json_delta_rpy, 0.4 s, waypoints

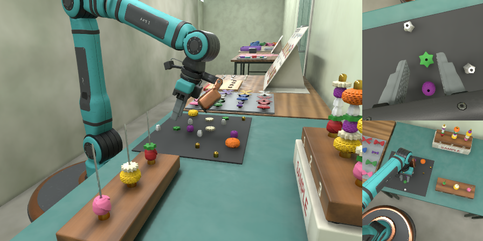R 447 -221 61, -37 5 -93, 15 99 0, 38. Camera 583 -982 301, -15 93 -32, 99 15 -4

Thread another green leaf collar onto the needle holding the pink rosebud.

{"arm": {"position": {"x": -3.4, "y": 3.8, "z": -32.3}, "rotation": {"roll": 0.0, "pitch": 0.1, "yaw": -0.5}}}
